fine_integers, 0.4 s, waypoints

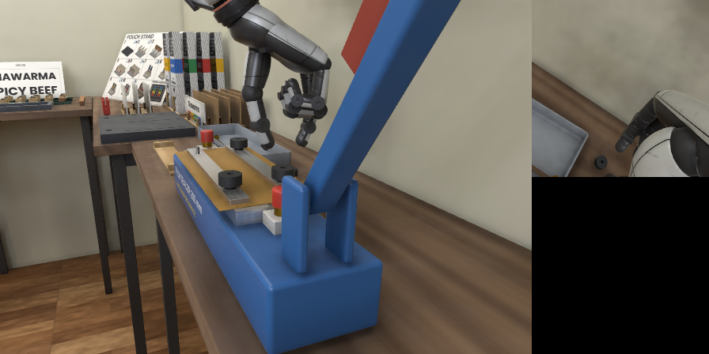R 680 56 72, 0 0 -100, 100 -5 0, 19, tips 21 38 176, 22 96 178, 9 61 105, -14 57 94, -30 56 84. Base. Camera 411 -507 205, 37 88 -31, 92 -39 0
67995,5619,7219,-22785,-21618,-55,1940,2104,3800,17623,2169,9602,17803,914,6138,10472,-1400,5723,9388,-2986,5555,8433,0,0,0

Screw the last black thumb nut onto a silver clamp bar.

69426,6171,3322,-22374,-22036,-5,1930,2120,3792,17626,2120,9598,17786,908,6160,10470,-1403,5737,9398,-2973,5550,8412,1,-5,-2
